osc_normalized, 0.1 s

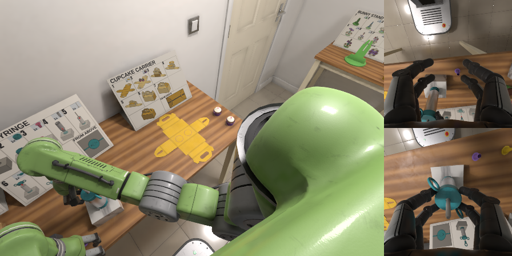R 488 70 175, 0 0 -100, 17 99 0, 41, tips 19 -28 146, 18 29 146, -18 27 147, -18 -25 146. L 312 157 180, 0 0 -100, 14 99 0, 56, tips 19 36 147, 18 -36 146, -18 -35 147, -18 36 147. Base. Camera 88 -49 810, 46 -42 -79, -67 -74 0

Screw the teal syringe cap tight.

[-0.002, 0.002, 0.003, 0.000, 0.001, 0.092, 0.24, -0.003, -0.025, 0.003, 0.000, 0.025, 0.003, 0.000, 0.028, 0.002, 0.000, -0.034, 0.003, 0.000, 0.000, 0.000, 0.000, 0.000, 0.000, 0.12, 0.000, 0.000, 0.000, 0.000, 0.000, 0.000, 0.000, 0.000, 0.000, 0.000, 0.000, 0.000, 0.000, 0.000, 0.000]
